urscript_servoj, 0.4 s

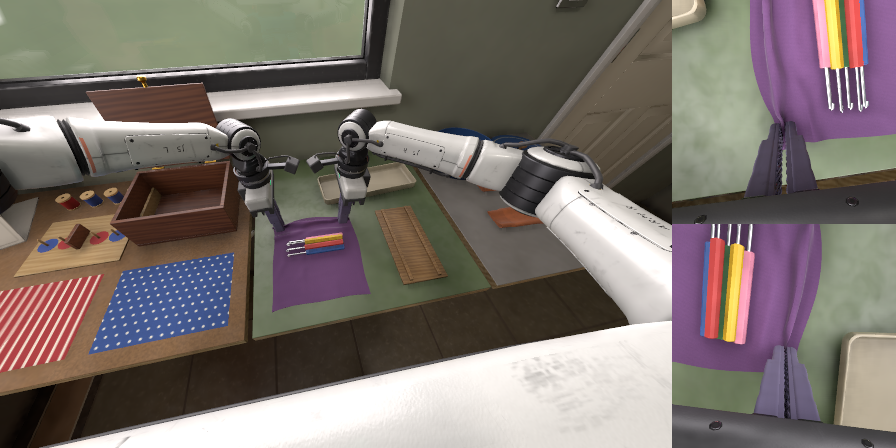R joints 74 24 -81 76 -102 85 -38, 535 -101 14, 1 9 -100, 100 -1 1, 2. L joints 95 16 -116 72 -74 64 -39, 539 74 14, 1 -9 -100, -100 0 -1, 6. Torso joints 305. Base. Head -10 52. Camera 143 -13 497, 61 -11 -79, -17 -98 0
servoj([1.2931, 0.4130, -1.4158, 1.3344, -1.7820, 1.4757, -0.6630]) # right
rq_move(251) # right
servoj([1.6573, 0.2768, -2.0196, 1.2607, -1.2942, 1.1240, -0.6738]) # left
rq_move(244) # left
set_torso([0.305])
set_base([0.000, 0.000, 0.0000])
set_head([-0.1757, 0.9077])

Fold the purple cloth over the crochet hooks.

servoj([1.2878, 0.4166, -1.4183, 1.3381, -1.7828, 1.4729, -0.6623]) # right
rq_move(247) # right
servoj([1.6565, 0.2831, -2.0245, 1.2766, -1.3010, 1.1144, -0.6640]) # left
rq_move(246) # left
set_head([-0.1773, 0.9072])
